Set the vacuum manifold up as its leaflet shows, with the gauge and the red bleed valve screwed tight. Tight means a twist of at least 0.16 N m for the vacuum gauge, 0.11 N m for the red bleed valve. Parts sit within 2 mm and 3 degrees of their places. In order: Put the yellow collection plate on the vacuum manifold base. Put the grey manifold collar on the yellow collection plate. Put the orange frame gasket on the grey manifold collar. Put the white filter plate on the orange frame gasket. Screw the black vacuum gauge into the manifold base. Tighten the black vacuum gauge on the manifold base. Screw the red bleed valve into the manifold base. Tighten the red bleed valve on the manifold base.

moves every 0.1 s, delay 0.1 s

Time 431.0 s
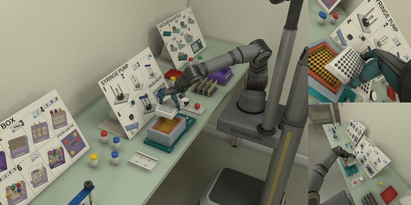C534 R516710551505600501415503552078t513492604i518581605m504582605e610651568

R494506472499499500500
R496503483
R498501492
hold
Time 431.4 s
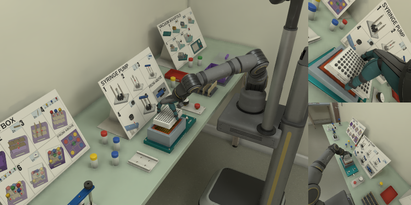C534 R514713540505600501414504551078t513492604i518581605m504582605e607657561

hold
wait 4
R499499503
hold
hold
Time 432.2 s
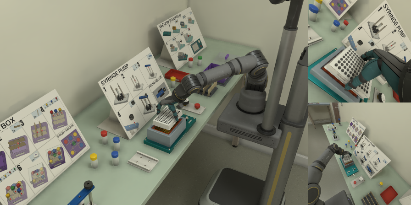C534 R514713539505600501414504551078t513492604i518581605m504582605e607658560

hold
hold
R501505501
R501510501501501500500
R501513501
